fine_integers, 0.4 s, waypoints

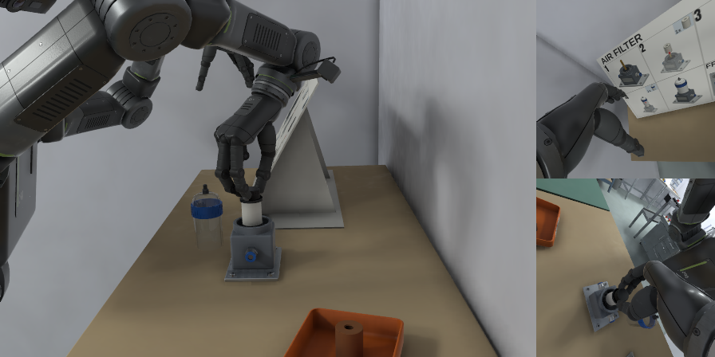R 459 -172 127, 0 0 -100, -90 -44 0, 17, tips 14 31 123, 25 63 125, 6 63 124, -10 42 56, -22 42 51. L 504 321 238, 0 0 -100, -100 0 0, 96, tips 15 12 123, 21 -106 124, 4 -106 125, -13 -107 122, -28 -104 102. Base. Camera 309 -964 357, 21 94 -26, 97 -23 -4
45906,-17207,12662,26649,-16621,62,1679,1409,3110,12347,2507,6309,12521,564,6268,12400,-973,4176,5640,-2178,4171,5081,50392,32055,23770,22197,-22192,1,9600,1502,1198,12309,2112,-10565,12424,401,-10619,12530,-1256,-10691,12154,-2816,-10436,10223,0,0,0

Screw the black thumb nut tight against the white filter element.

45827,-17382,12652,17067,-26387,108,159,1909,5699,11350,2181,4906,12016,564,5362,11998,-984,4307,5604,-2143,4176,5064,50372,32045,23778,22193,-22191,1,9600,1501,1198,12309,2112,-10565,12424,401,-10619,12530,-1256,-10691,12154,-2816,-10436,10223,-15,-12,-1
